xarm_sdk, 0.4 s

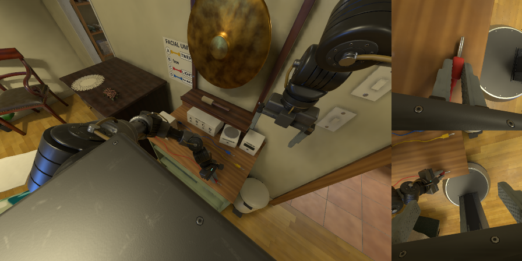R 457 9 467, 0 0 -100, 0 -100 0, 110. L 377 113 18, 0 -50 -87, -100 0 0, 15. Base. Camera 110 47 798, 49 38 -78, 61 -79 0
right.set_servo_cartesian([457.0, 9.5, 466.7, 180.0, 0.0, 0.0])
right.set_gripper_position(850)
left.set_servo_cartesian([377.0, 113.1, 17.6, 179.8, -30.0, -90.1])
left.set_gripper_position(113)
base.move(0.0, 0.0, 0.0)

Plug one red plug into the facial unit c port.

right.set_servo_cartesian([457.1, 9.5, 466.8, 180.0, 0.0, 0.0])
left.set_servo_cartesian([378.3, 105.2, 27.5, 179.7, -30.0, -90.0])
left.set_gripper_position(4)
base.move(-0.1, 0.0, 0.0)
